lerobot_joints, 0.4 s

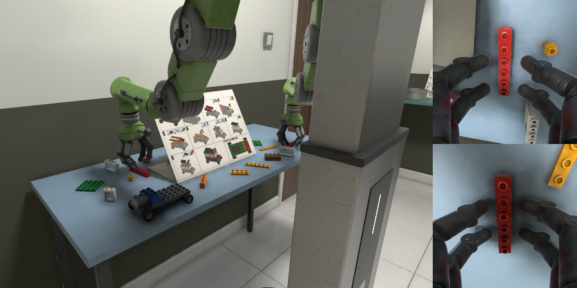R joints 50 -9 37 62 35 -109 -20, 332 -497 20, 0 0 -100, 100 9 0, 32, tips 18 -24 147, 18 24 147, -18 24 146, -18 -24 147. L joints -3 21 1 72 145 116 63, 547 155 48, 0 -7 -100, -16 99 -7, 33, tips 18 24 147, 18 -25 147, -18 -24 146, -18 24 147. Torso joints 771. Base. Camera -306 587 413, 69 -66 -31, -69 -72 0
{"right_j1.pos": 49.9, "right_j2.pos": -9.1, "right_j3.pos": 37.3, "right_j4.pos": 61.5, "right_j5.pos": 34.9, "right_j6.pos": -108.9, "right_j7.pos": -20.1, "right_grip.pos": 26, "right_thumb_x.pos": 18.5, "right_thumb_y.pos": -24.3, "right_thumb_z.pos": 146.6, "right_index_x.pos": 18.4, "right_index_y.pos": 23.9, "right_index_z.pos": 146.7, "right_middle_x.pos": -18.4, "right_middle_y.pos": 24.2, "right_middle_z.pos": 146.5, "right_ring_x.pos": -18.4, "right_ring_y.pos": -24.3, "right_ring_z.pos": 146.7, "left_j1.pos": -2.9, "left_j2.pos": 21.2, "left_j3.pos": 1.4, "left_j4.pos": 72.4, "left_j5.pos": 145.2, "left_j6.pos": 116.2, "left_j7.pos": 63.4, "left_grip.pos": 26, "left_thumb_x.pos": 18.4, "left_thumb_y.pos": 24.2, "left_thumb_z.pos": 146.6, "left_index_x.pos": 18.4, "left_index_y.pos": -24.5, "left_index_z.pos": 146.8, "left_middle_x.pos": -18.4, "left_middle_y.pos": -24.4, "left_middle_z.pos": 146.4, "left_ring_x.pos": -18.4, "left_ring_y.pos": 24.2, "left_ring_z.pos": 146.5, "t1.pos": 770.6, "forward.pos": 0.0, "left.pos": 0.0, "turn_left.pos": 0.0}

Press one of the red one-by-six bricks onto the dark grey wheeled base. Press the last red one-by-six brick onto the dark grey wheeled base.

{"right_j1.pos": 50.0, "right_j2.pos": -9.2, "right_j3.pos": 37.5, "right_j4.pos": 61.5, "right_j5.pos": 35.0, "right_j6.pos": -109.2, "right_j7.pos": -19.6, "right_grip.pos": 25, "right_thumb_x.pos": 18.5, "right_thumb_y.pos": -24.3, "right_thumb_z.pos": 146.6, "right_index_x.pos": 18.4, "right_index_y.pos": 24.0, "right_index_z.pos": 146.7, "right_middle_x.pos": -18.4, "right_middle_y.pos": 24.9, "right_middle_z.pos": 146.6, "right_ring_x.pos": -18.4, "right_ring_y.pos": -24.4, "right_ring_z.pos": 146.7, "left_j1.pos": -3.4, "left_j2.pos": 21.2, "left_j3.pos": 0.4, "left_j4.pos": 71.5, "left_j5.pos": 146.4, "left_j6.pos": 113.2, "left_j7.pos": 65.4, "left_grip.pos": 26, "left_thumb_x.pos": 18.4, "left_thumb_y.pos": 24.1, "left_thumb_z.pos": 146.7, "left_index_x.pos": 18.4, "left_index_y.pos": -25.1, "left_index_z.pos": 146.9, "left_middle_x.pos": -18.4, "left_middle_y.pos": -24.2, "left_middle_z.pos": 146.4, "left_ring_x.pos": -18.4, "left_ring_y.pos": 24.0, "left_ring_z.pos": 146.6, "t1.pos": 770.6, "forward.pos": -0.1, "left.pos": 0.2, "turn_left.pos": 0.0}
